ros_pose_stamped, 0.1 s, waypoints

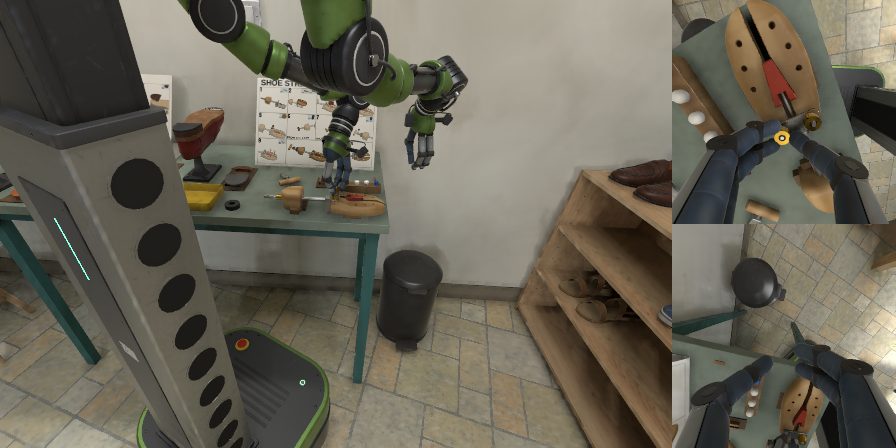R 546 -267 917, 0 -1 -100, -68 -73 1, 23, tips 0 -21 146, 12 19 146, -12 19 146. L 389 -103 861, 0 0 -100, -100 6 0, 8, tips 0 14 145, 12 -12 147, -12 -11 147. Base. Camera -292 -503 1265, 72 42 -56, 52 -86 2
right_pose: {position: {x: 0.5461, y: -0.2673, z: 0.9172}, orientation: {x: 0.931, y: -0.364, z: 0.002, w: 0.004}}
right_gripper: {position: 0.0226}
right_thumb: {thumb_x: 0.0000, thumb_y: -0.0207, thumb_z: 0.1456}
right_index: {index_x: 0.0115, index_y: 0.0191, index_z: 0.1462}
right_middle: {middle_x: -0.0115, middle_y: 0.0190, middle_z: 0.1463}
left_pose: {position: {x: 0.3887, y: -0.1034, z: 0.8607}, orientation: {x: -0.687, y: 0.727, z: 0.001, w: 0.001}}
left_gripper: {position: 0.0085}
left_thumb: {thumb_x: 0.0000, thumb_y: 0.0141, thumb_z: 0.1455}
left_index: {index_x: 0.0115, index_y: -0.0118, index_z: 0.1471}
left_middle: {middle_x: -0.0115, middle_y: -0.0112, middle_z: 0.1468}
base: {forward: 0.0000, left: 0.0000, turn_left: 0.000}

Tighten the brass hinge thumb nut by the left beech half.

right_pose: {position: {x: 0.5461, y: -0.2673, z: 0.9172}, orientation: {x: 0.932, y: -0.361, z: 0.004, w: 0.006}}
right_gripper: {position: 0.0235}
right_thumb: {thumb_x: 0.0000, thumb_y: -0.0204, thumb_z: 0.1455}
right_index: {index_x: 0.0115, index_y: 0.0189, index_z: 0.1461}
right_middle: {middle_x: -0.0115, middle_y: 0.0189, middle_z: 0.1464}
left_pose: {position: {x: 0.3890, y: -0.1027, z: 0.8601}, orientation: {x: -0.641, y: 0.768, z: 0.002, w: 0.001}}
left_gripper: {position: 0.0000}
left_thumb: {thumb_x: 0.0000, thumb_y: 0.0088, thumb_z: 0.1437}
left_index: {index_x: 0.0115, index_y: -0.0062, index_z: 0.1450}
left_middle: {middle_x: -0.0115, middle_y: -0.0077, middle_z: 0.1452}
base: {forward: 0.0000, left: -0.0002, turn_left: 0.000}
